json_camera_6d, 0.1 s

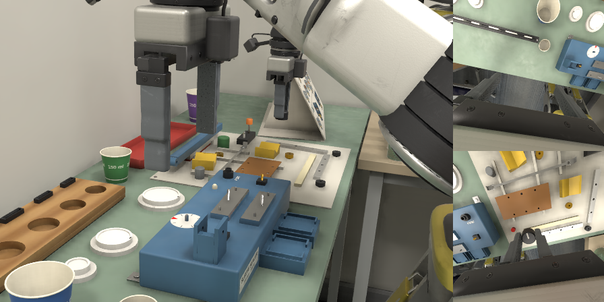R 119 -88 1149, -4 95 32, 34 -29 89, 27. L -40 -13 499, -4 95 32, 31 -29 90, 110. Base. Camera 1261, 4 -95 -32
{"right": {"position": [0.119, -0.088, 1.149], "rotation": [-0.938, -0.144, 0.316, 0.345, -0.288, 0.893], "gripper": 0.027}, "left": {"position": [-0.040, -0.013, 0.499], "rotation": [-0.950, -0.136, 0.281, 0.309, -0.293, 0.905], "gripper": 0.110}, "base": [0.000, 0.000, 0.000]}

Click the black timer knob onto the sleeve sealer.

{"right": {"position": [0.117, -0.087, 1.144], "rotation": [-0.938, -0.144, 0.316, 0.345, -0.288, 0.893], "gripper": 0.017}, "left": {"position": [-0.040, -0.013, 0.499], "rotation": [-0.950, -0.136, 0.281, 0.309, -0.294, 0.905], "gripper": 0.110}, "base": [0.000, 0.000, 0.000]}
